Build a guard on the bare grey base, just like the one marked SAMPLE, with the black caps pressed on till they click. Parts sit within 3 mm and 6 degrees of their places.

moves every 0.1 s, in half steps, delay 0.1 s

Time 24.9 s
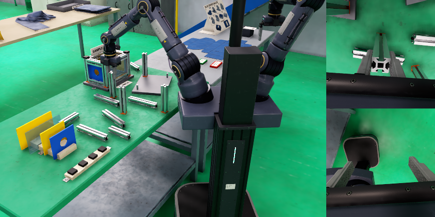C529 R650639691500600500600500505110e662569614 L429689682500600500588500453030e487584652

L560440549500494500500
L569454556500492500500
L567472552500492500500
L552484540500494500500
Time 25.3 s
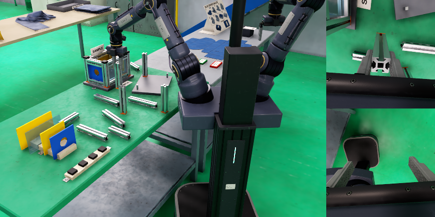C529 R651639691500600500600500505110e662570614 L441678692500600500590500457030e495579651

L532490523
L515494509
hold
hold
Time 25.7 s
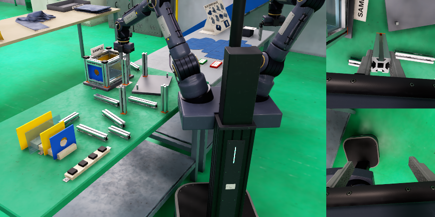C529 R651639691500600500600500505110e662570614 L447677697499600500591500458030e497578652

hold
hold
L515496511500498500500
L532494525500494500500
L554490543500492500500
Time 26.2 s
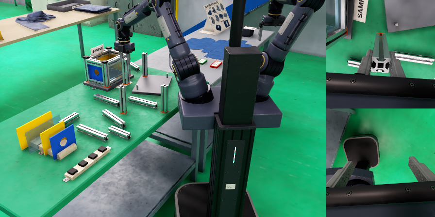C529 R651639691500600500600500505110e662570614 L450677699500600500592500460030e498578652

L567488554500492500500
L578488562500492500500
L580488565502492500500
L582486567502490500500
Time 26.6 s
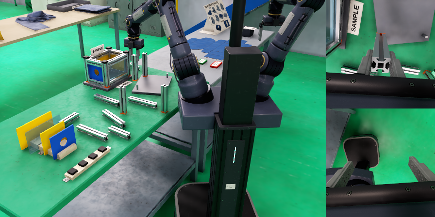C529 R651639691500600500600500505110e662570614 L462675710500600499594500465030e503578655

L584486567500490500500e543506534
L582488567500490500500e543508538
L582488567500490500500e541512537
L580486565500490498500e539514535
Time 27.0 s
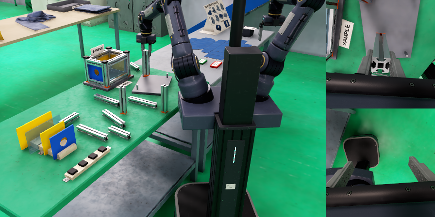C529 R651639691500600500600500505110e662569614 L479673724499600500596500472030e511578661

L580486565502490498500
L582486567502490500500
L580490565500492500500
L578492564500492500500
